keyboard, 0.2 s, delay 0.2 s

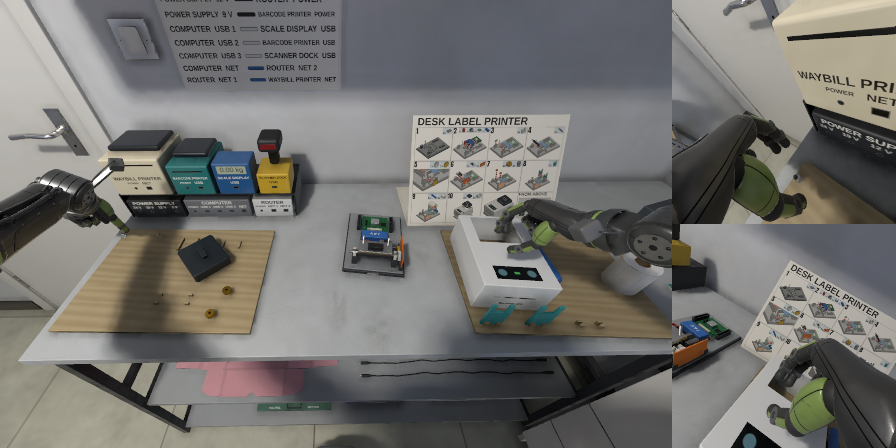R 350 407 385, -26 94 22, -11 -26 96, 29, tips 15 25 125, 23 69 125, 6 69 125, -10 40 66, -22 39 59. L -583 500 529, 7 98 20, 86 4 -50, 60, tips 15 -9 124, 24 -84 126, 7 -84 126, -10 -40 66, -22 -39 59. Base. Head 0 44. Camera 1380, 0 69 72, 100 0 0

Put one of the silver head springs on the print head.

L> x1
